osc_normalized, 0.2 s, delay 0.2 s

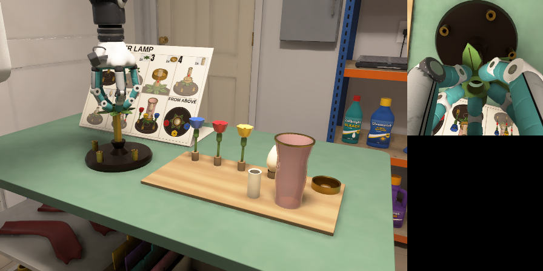R 632 159 145, 0 0 -100, 63 78 0, 26, tips 0 -20 146, 19 -6 146, 13 18 146, -13 17 146, -19 -6 146. Base. Camera -17 -339 338, 87 36 -33, 38 -92 1

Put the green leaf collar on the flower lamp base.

[0.000, -0.003, -0.029, 0.000, 0.000, 0.000, 0.85, 0.000, 0.000, 0.000, 0.000, 0.000, 0.000, -0.007, 0.005, 0.000, 0.000, 0.000, 0.000, 0.000, 0.000, 0.000, 0.000, 0.000, 0.000]
